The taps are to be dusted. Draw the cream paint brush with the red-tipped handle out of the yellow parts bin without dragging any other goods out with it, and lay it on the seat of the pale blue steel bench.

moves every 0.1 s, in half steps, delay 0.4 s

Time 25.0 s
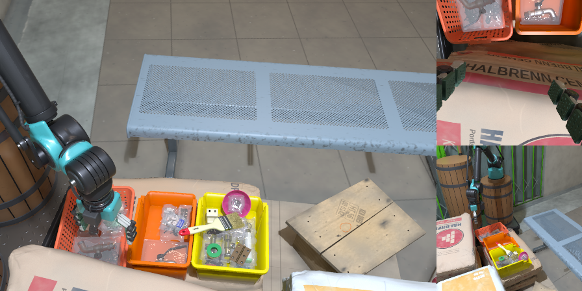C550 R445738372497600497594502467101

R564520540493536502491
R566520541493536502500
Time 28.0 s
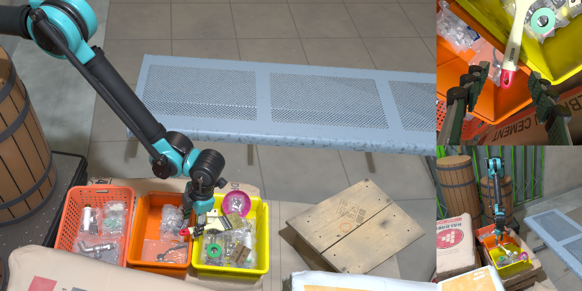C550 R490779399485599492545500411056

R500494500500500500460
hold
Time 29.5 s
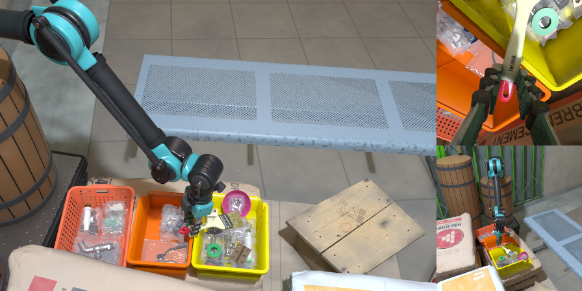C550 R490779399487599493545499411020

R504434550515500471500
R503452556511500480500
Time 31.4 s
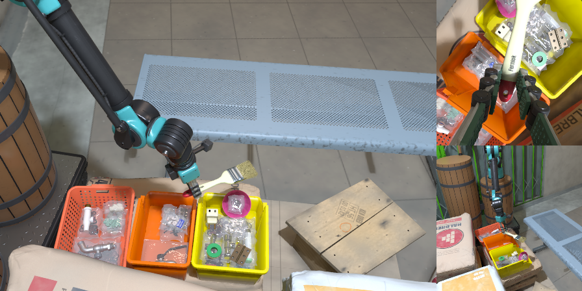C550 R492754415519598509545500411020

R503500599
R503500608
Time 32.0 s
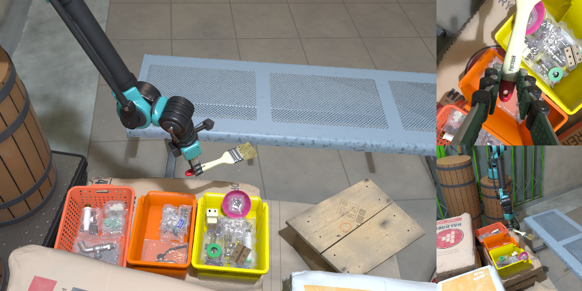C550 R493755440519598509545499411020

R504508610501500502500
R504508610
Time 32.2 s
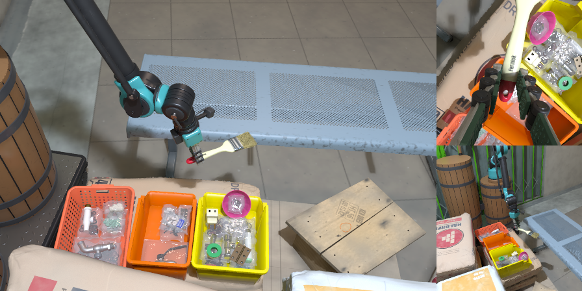C550 R493756452519598509545499411020

R502508610
R502510610
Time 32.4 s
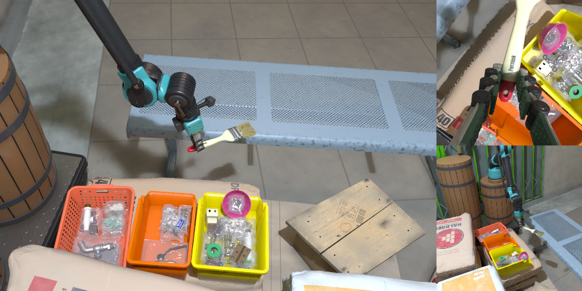C550 R493756461519598509545499411020

R503514608
R503516608
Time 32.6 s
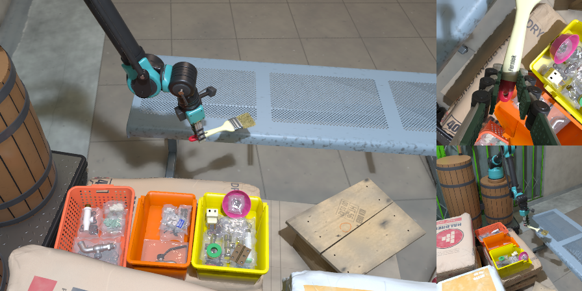C550 R494757473518598509545500411020

R503518608
R503520608
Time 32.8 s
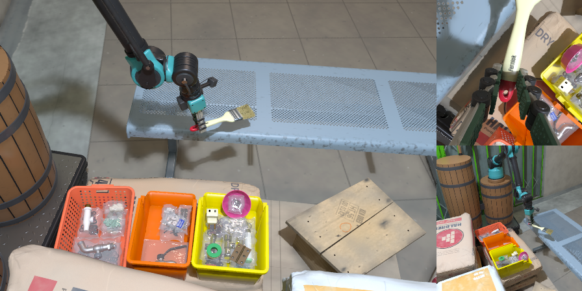C550 R495759487518598509545500411020

R503524606
R504528604500500500500
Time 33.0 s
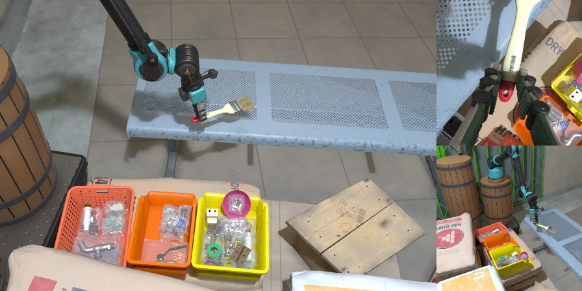C550 R495761499518598509545500411020

R503536599
R503542591
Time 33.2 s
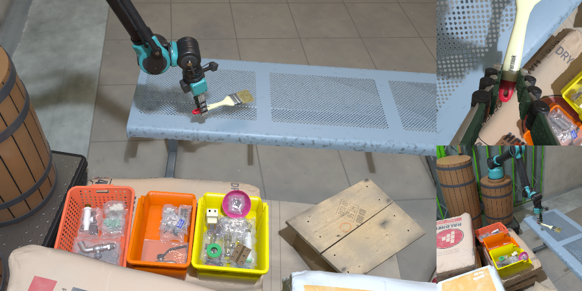C550 R496763508518598509545500411020

R501546572
R500546551
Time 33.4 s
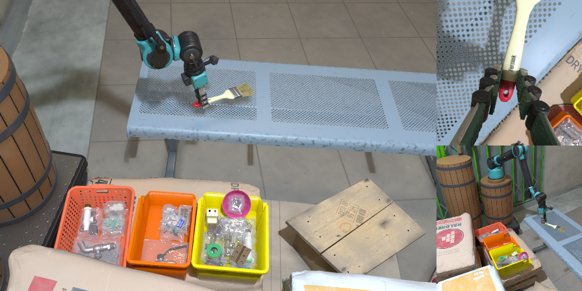C550 R496767522518598509545500411020

R499538529
R499526512502500500523
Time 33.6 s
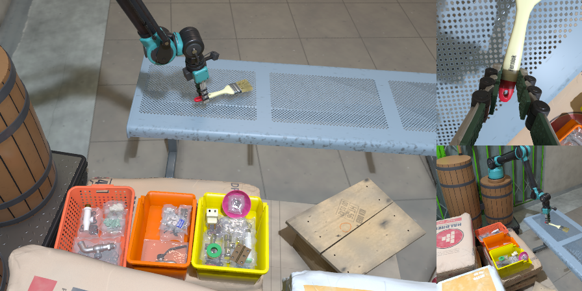C550 R497772532517598508545500411020

R500512502
R500502500
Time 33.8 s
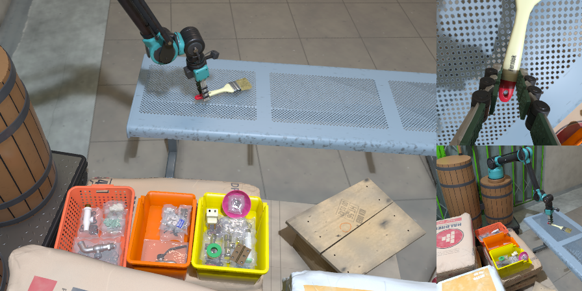C550 R497778538518598508545500411020

hold
R498498500
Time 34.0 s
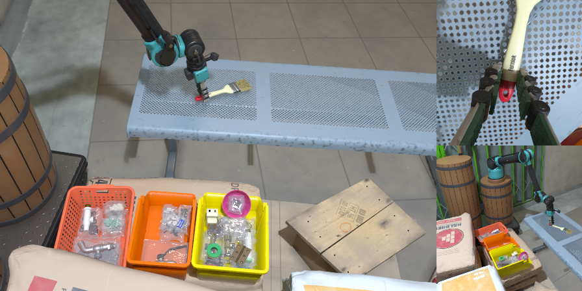C550 R497781540518598509545500411020

hold
hold
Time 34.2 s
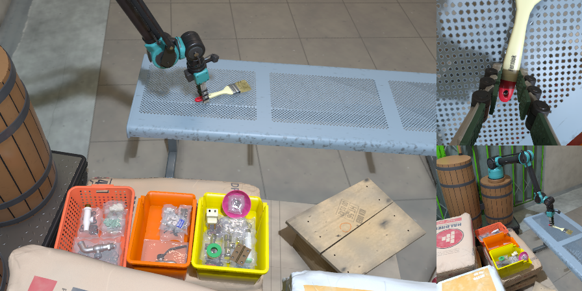C550 R497782540517598509545500411022

hold
hold
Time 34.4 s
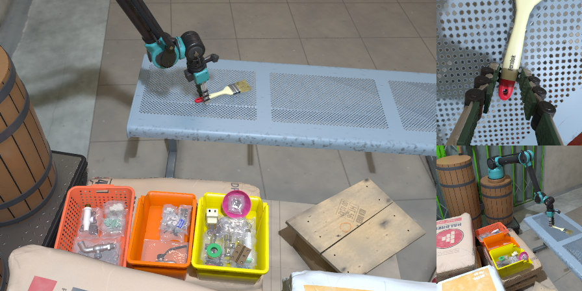C550 R497782540517598509545501411043

hold
R497482497500500500511
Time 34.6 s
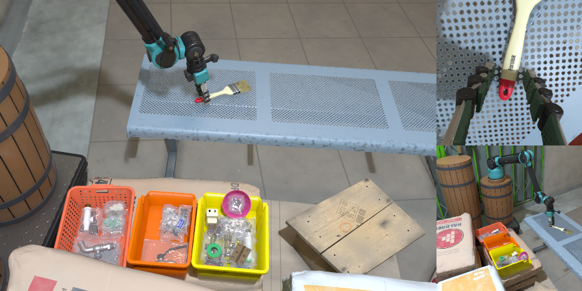C550 R497782540517598509545501411043

R495462497500500500520
R491444496
R489432495500500500530
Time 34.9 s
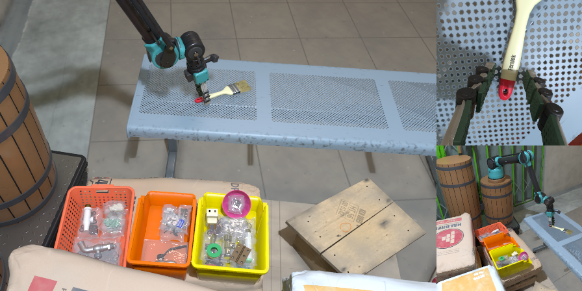C550 R497782540517598509545501411043

R489424493
R491424494500500500534
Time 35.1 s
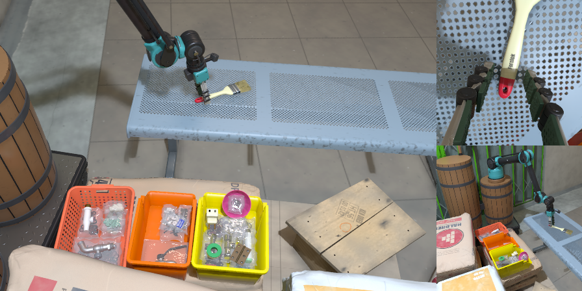C550 R496779540517598509545501411043

R491434496
R492448498
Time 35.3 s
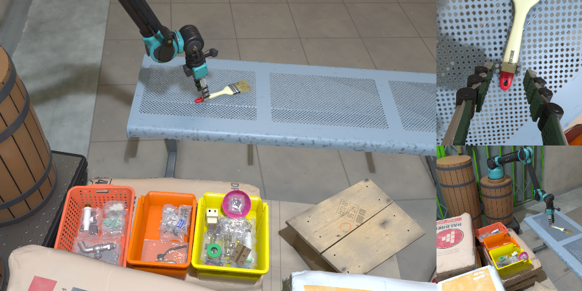C550 R495774539517598509545501411044

R496470499
hold
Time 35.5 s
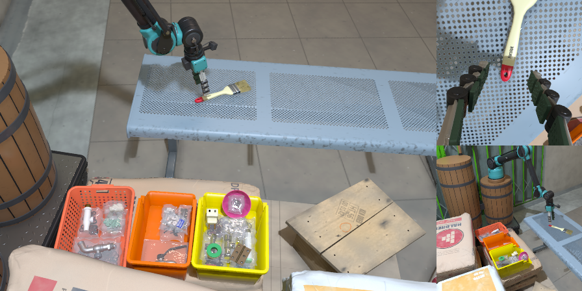C550 R494764539517598509545500411069

hold
hold
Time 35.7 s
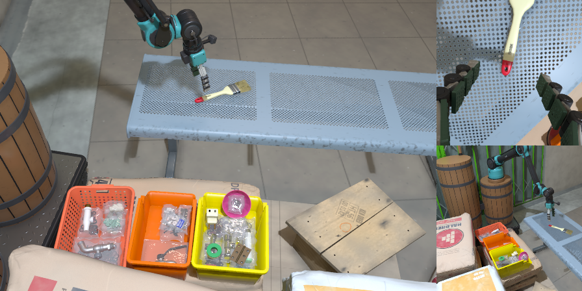C550 R493758538517598509545501411080

hold
hold
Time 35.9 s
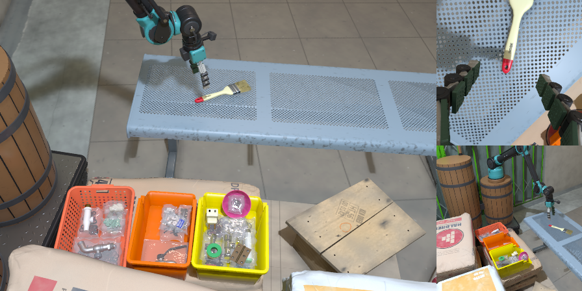C550 R493757538517598509545500411080

hold
hold
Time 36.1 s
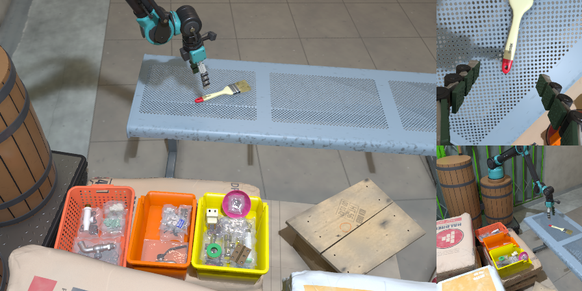C550 R494757538517598509545501411080

hold
hold
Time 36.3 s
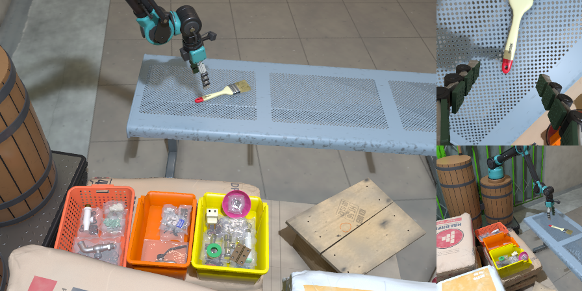C550 R493757538517598509545500411080

hold
hold
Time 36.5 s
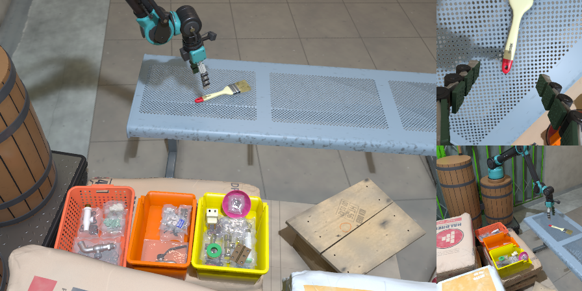C550 R493757538517598509545500411080

hold
hold
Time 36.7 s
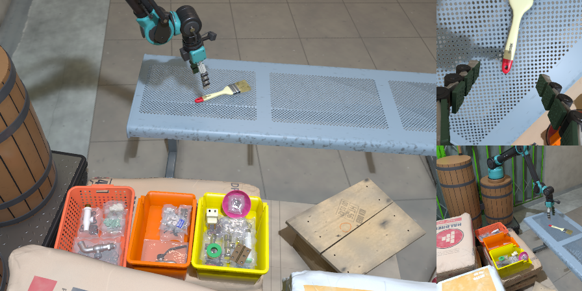C550 R493757538517598509545500411080

done
